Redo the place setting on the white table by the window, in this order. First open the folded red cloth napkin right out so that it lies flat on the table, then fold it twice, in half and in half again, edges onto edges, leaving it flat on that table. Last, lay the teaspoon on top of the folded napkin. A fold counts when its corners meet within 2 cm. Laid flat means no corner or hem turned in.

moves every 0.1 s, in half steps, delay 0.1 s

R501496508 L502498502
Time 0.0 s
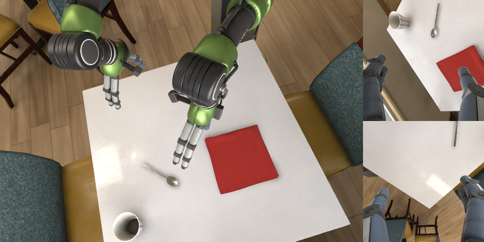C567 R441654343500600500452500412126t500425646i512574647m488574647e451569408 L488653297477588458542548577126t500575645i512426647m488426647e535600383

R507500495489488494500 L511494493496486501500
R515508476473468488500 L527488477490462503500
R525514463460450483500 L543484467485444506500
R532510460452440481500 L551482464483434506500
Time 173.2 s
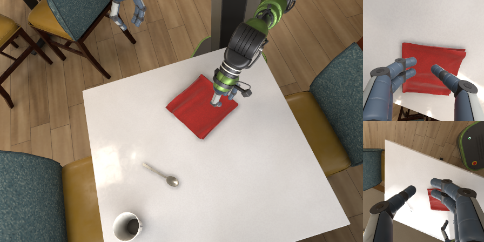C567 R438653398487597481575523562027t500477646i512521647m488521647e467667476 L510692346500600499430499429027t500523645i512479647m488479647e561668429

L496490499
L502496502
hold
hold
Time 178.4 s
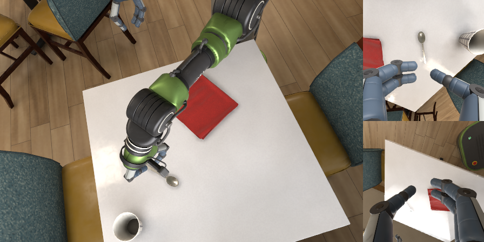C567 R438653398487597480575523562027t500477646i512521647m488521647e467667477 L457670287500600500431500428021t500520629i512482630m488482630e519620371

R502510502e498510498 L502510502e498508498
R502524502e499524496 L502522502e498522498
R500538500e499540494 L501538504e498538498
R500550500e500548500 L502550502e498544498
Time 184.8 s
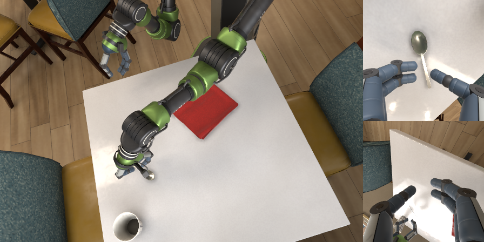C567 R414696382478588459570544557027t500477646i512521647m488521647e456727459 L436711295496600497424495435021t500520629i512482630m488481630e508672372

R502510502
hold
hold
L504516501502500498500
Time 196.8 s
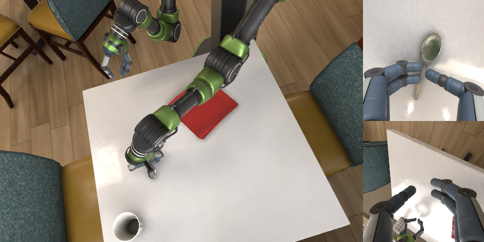C567 R413698382478588459570544557027t500477646i512521647m488521647e456728459 L444718300502600501412502452005t500511628i512489629m488490630e512682373

L502480502t500497501i500504501m500504501
Lt500496501m500504501
Lt500496500i500505500m500505500
Lt500499499i500501499m500501499
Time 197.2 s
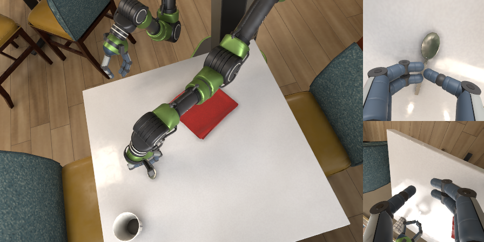C567 R413698382478588459570544557027t500477646i512521647m488521647e456728459 L444716301502600501412502452000t500507629i512493630m488494631e512681373

Lt500497498i500503498m500503498
Lt500497498i500502499m500502499
Lt500497499
L500500502500506500500t500501500i500499500m500499500
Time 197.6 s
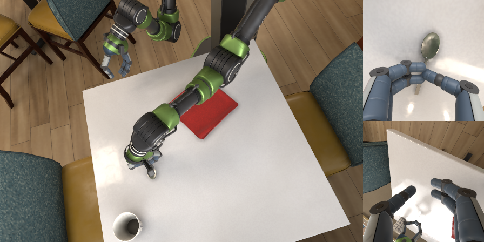C567 R413698382478588459570544557027t500477646i512521647m488521647e456728459 L444716301502600501412502452000t500505628i512495630m488496630e512681373

L500502502500516500500t500507501i500493501m500493501
L498506502500522500500t500512501i500488501m500488501
L498510502500524502500t500512501i500489501m500488501
L500512502500518502500
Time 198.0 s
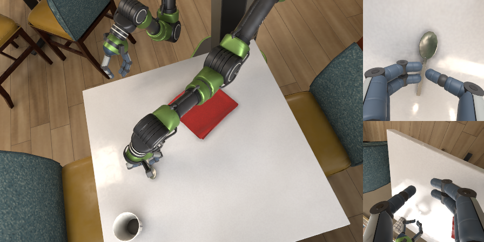C567 R413698382478588459570544557027t500477646i512521647m488521647e456728459 L443717301502600501408502462013t500516629i512486630m488486631e512680372

L502512502500510500500
L502508502
Li500499500
hold
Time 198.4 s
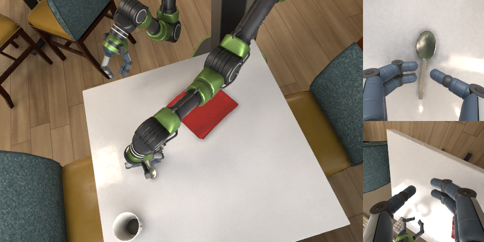C567 R413698382478588459570544557027t500477646i512521647m488521647e456728459 L443719300502600501406502466020t500519629i512482631m488482631e512680372

hold
L501508504
L501516506
L501520506
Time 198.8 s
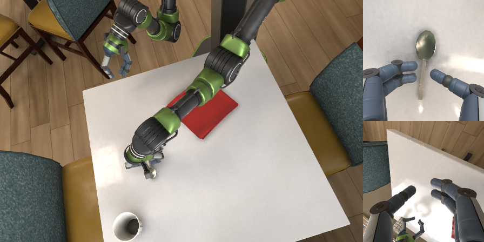C567 R413698382478588459570544557027t500477646i512521647m488521647e456728459 L443720301502600501406502466020t500519629i512482631m488482631e512681372

L501514504
L502508502
hold
hold
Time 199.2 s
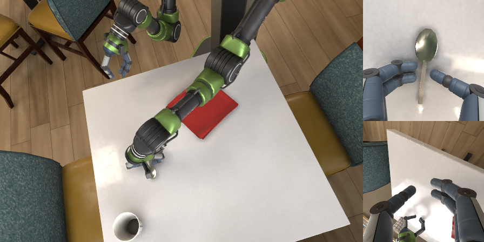C567 R413698382478588459570544557027t500477646i512521647m488521647e456728459 L443722301502600501406502466020t500519629i512482631m488482631e512682373

Lt500497501i500504500m500505500
Lt500496501i500505500
Lt500496501i500505500m500505500
Lt500495501i500505500m500506500
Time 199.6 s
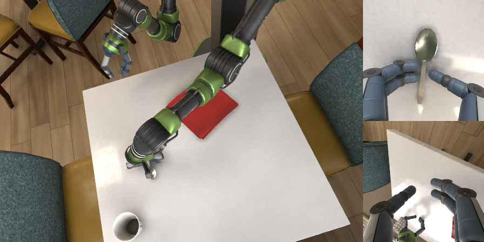C567 R413698382478588459570544557027t500477646i512521647m488521647e456728459 L443722301502600500406502466012t500516629i512486631m488486631e512682373

Lt500495500i500505500m500506500
Lt500495500i500505500m500506500
Lt500500501i500503500m500501499
Lt500499499i500501499m500502498
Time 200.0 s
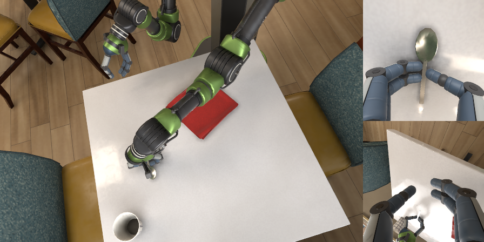C567 R413698382478588459570544557027t500477646i512521647m488521647e456728459 L443722301502600500406502466005t500512630i512490631m488491632e512681373

Lt500497498i500502498m500503498
hold
hold
hold
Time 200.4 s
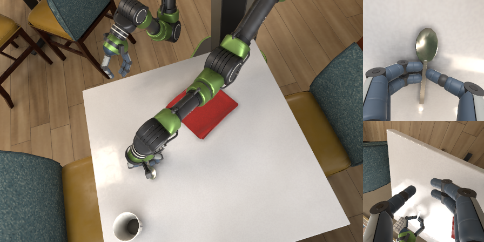C567 R413698382478588459570544557027t500477646i512521647m488521647e456728459 L443722301502600501406502466004t500512629i512490630m488491631e512682373

L504494503
L504488503
L502480502
L502474502t500498499i500502499
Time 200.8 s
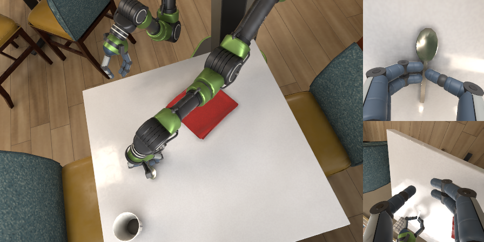C567 R413698382478589459570544557027t500477646i512521647m488521647e456728459 L443721301502600501406502466002t500510628i512491630m488492630e512681373

L502468502t500498499m500502499
L502468502
L502476500
hold
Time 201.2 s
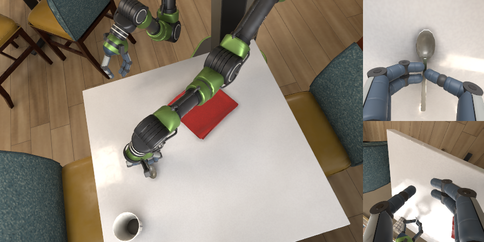C567 R413698382478588459570544557027t500477646i512521647m488521647e456728459 L443716301502600501406502466001t500510628i512493629m488492630e512680372

hold
L502498502
hold
L502500502
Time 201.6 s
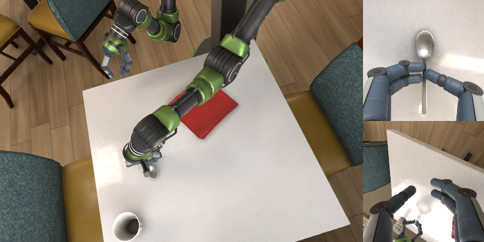C567 R413698382478588459570544557027t500477646i512521647m488521647e456728459 L443715301502600501406502466001t500510628i512493629m488492630e512680372

L502510502
L502520502
L502526502
L502524502
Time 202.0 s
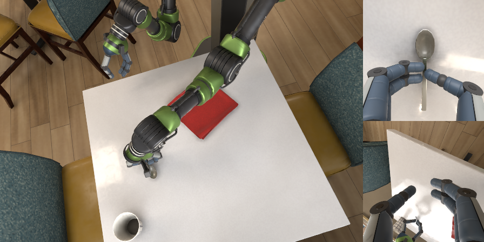C567 R413698382478588459570544557027t500477646i512521647m488521647e456728459 L443718301502600501406502466001t500510628i512493629m488492630e512681372

L502518502
L502512502
hold
L502502500
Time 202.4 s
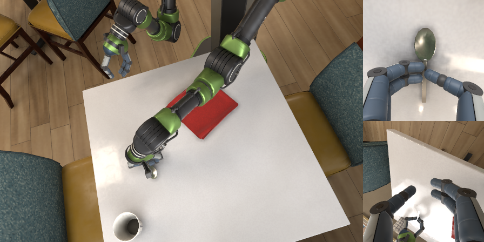C567 R413698382478588459570544557027t500477646i512521647m488521647e456728459 L443721301502600501406502466001t500510628i512493629m488492630e512681373

hold
hold
hold
Lt500499500m500501500
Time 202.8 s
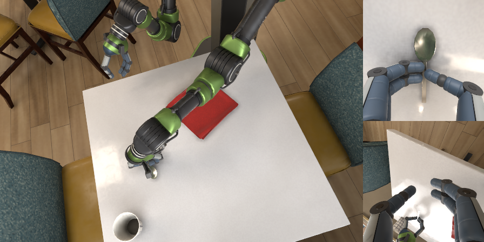C567 R413698382478588459570544557027t500477646i512521647m488521647e456728459 L443721301502600501406502466001t500510628i512493629m488492630e512681373

Lt500501500i500499500m500499500
Lt500503500i500497500m500498500
L502498502t500504500i500496500m500496500
Lt500505500i500495500m500495500
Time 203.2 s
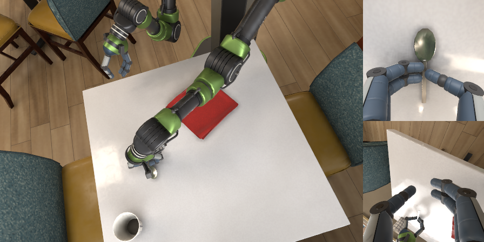C567 R413698382478589459570544557027t500477646i512521647m488521647e456728459 L443721301502600501406502466003t500512628i512492629m488491631e512681373

Lt500512501i500485501m500487500
Lt500516501i500481501m500483500
Li500485501
Li500492501
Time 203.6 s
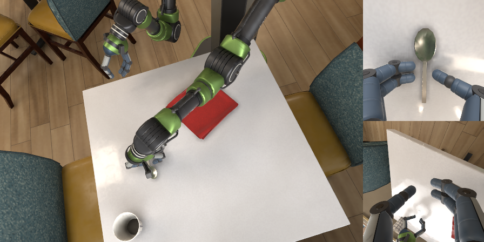C567 R413698382478588459570544557027t500477646i512521647m488521647e456728459 L443721301502600501406502466032t500525629i512476630m488477631e512682373

hold
hold
hold
L502492502
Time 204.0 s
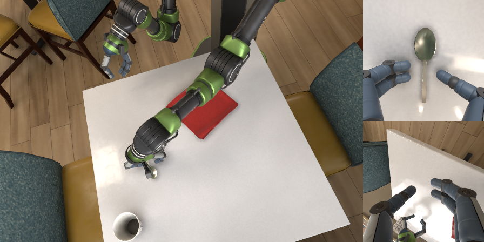C567 R413698382478588459570544557027t500477646i512521647m488521647e456728459 L443721301502600501406502466041t500530629i512471630m488472631e512682373

L502486498
L506482483
L515482464
L519488452
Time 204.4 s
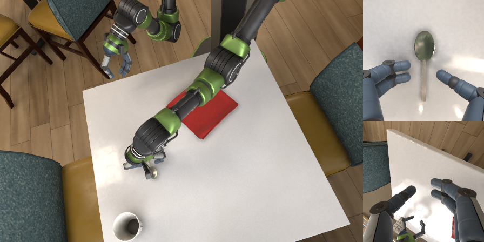C567 R413698382478588459570544557027t500477646i512521647m488521647e456728459 L444719298502600501406502466041t500530629i512471630m488471631e512678371

L519494450
L515498466
hold
hold
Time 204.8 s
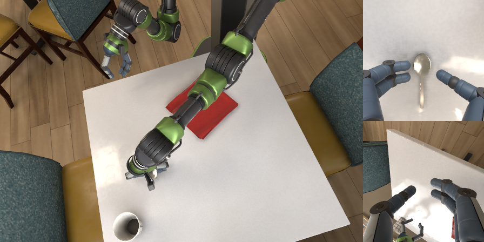C567 R413698382478588459570544557027t500477646i512521647m488521647e456728459 L446718292502600501406502466041t500530629i512471630m488471631e513671367

hold
hold
L506504501500492500500
L508510501500484500500
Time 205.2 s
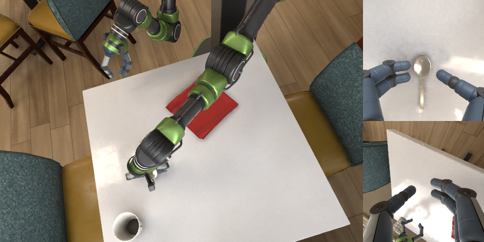C567 R413698382478588459570544557027t500477646i512521647m488521647e456728459 L447719291502600501406502465041t500530629i512471630m488471631e513671367

L508514501500484500500
L506516503
L504512503
L502510502
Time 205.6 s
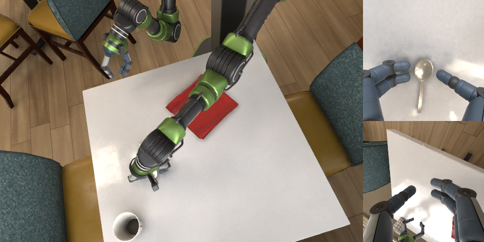C567 R413698382478589459570544557027t500477646i512521647m488521647e456728459 L447721291502600501409502458041t500530629i512471630m488471631e514673368

hold
hold
Lt500501501
L504502503
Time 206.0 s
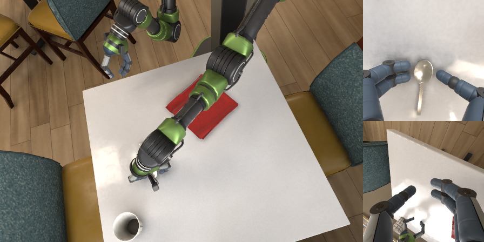C567 R414698382478588459570544557027t500477646i512521647m488521647e456728459 L447722291502600501409502458041t500529629i512471630m488471631e514674368

Lt500502501
Lt500497501i500504500m500504500
Lt500496501i500505500m500505500
Li500505500m500505500
